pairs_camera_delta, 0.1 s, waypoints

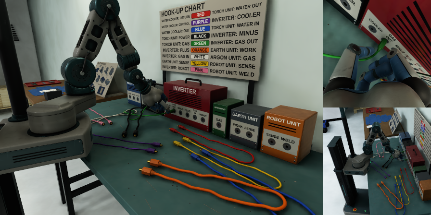R 17 14 1087, 56 60 57, 58 21 -79, 26, tips 0 -22 158, -14 0 124, 0 22 157, 24 0 96. Base. Camera 391, -2 -96 -28

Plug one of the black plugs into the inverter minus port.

position x=-15 y=-7 z=-15 rotation rx=-3.2 ry=+6.5 rz=+7.8 grip=-1 thumb thumb_x=+0 thumb_y=+0 thumb_z=+0 index index_x=-1 index_y=+0 index_z=-2 middle middle_x=+0 middle_y=+0 middle_z=+0 ring ring_x=+0 ring_y=+0 ring_z=+3 | base forward=+0 left=+0 turn_left=+0.0
